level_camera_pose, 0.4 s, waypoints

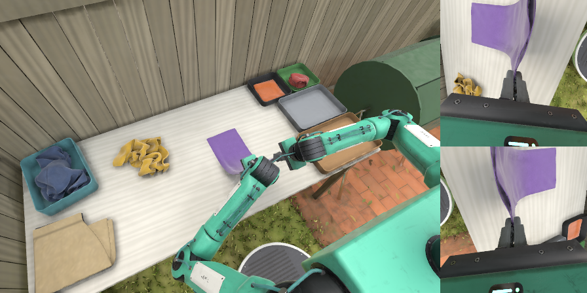R 253 821 468, -25 90 36, -40 -43 81, 3. L 118 821 400, -13 90 42, 40 43 -81, 3. Base. Camera 1067, 2 85 53, 100 -2 0
R563705367475590536460457581003 L530705350487590542540543419003 B500500500

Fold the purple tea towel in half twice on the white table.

R561691374479595525458469585002 L528691357492595531542532415002
